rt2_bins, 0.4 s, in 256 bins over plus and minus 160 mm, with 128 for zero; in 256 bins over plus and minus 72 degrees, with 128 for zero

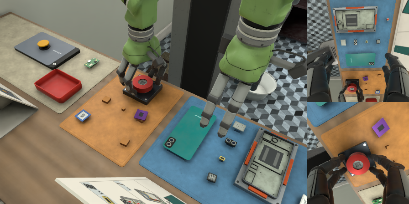R 336 -86 34, 0 0 -100, 82 -58 0, 60, tips 19 -38 146, 18 38 146, -18 38 147, -18 -38 147. L 429 151 143, 0 0 -100, 97 -26 0, 126, tips 18 74 147, 18 -74 147, -18 -74 147, -18 74 147. Camera 791 128 497, -63 -25 -74, -38 93 1

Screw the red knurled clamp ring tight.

0 128 128 129 128 128 128 157 128 135 129 128 121 129 128 121 128 128 135 128 128 128 128 128 128 128 0 128 128 128 128 128 128 128 128 128 128 128 128
